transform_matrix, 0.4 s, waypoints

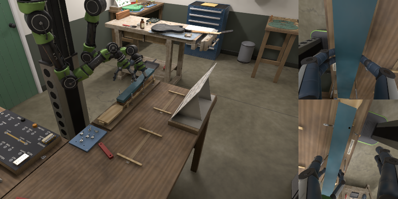R 339 145 1040, 0 0 -100, -93 -37 0, 126, tips 0 -75 145, 12 74 146, -12 74 146. L 376 283 970, 0 -8 -100, 100 0 0, 51, tips 0 34 144, 12 -34 146, -12 -34 147. Base. Camera 1113 -940 1787, -38 73 -57, 88 48 2
right matrix: 0.372 -0.928 0.001 0.339 -0.928 -0.372 0.002 0.145 -0.002 -0.002 -1.000 1.040; gripper: 0.126; thumb: 0.000 -0.075 0.145; index: 0.012 0.074 0.146; middle: -0.012 0.074 0.146
left matrix: 0.001 1.000 -0.003 0.376 0.997 -0.001 -0.076 0.283 -0.076 -0.003 -0.997 0.970; gripper: 0.051; thumb: 0.000 0.034 0.144; index: 0.012 -0.034 0.146; middle: -0.012 -0.034 0.147
base: 0.000 0.000 0.000

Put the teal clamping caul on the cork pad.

right matrix: 0.372 -0.928 0.002 0.338 -0.928 -0.372 0.003 0.144 -0.002 -0.003 -1.000 1.041; thumb: 0.000 -0.074 0.146
left matrix: 0.001 1.000 -0.005 0.376 0.994 -0.002 -0.110 0.283 -0.110 -0.005 -0.994 0.960; gripper: 0.037; thumb: 0.000 0.000 0.132; index: 0.012 -0.005 0.138; middle: -0.012 -0.004 0.137
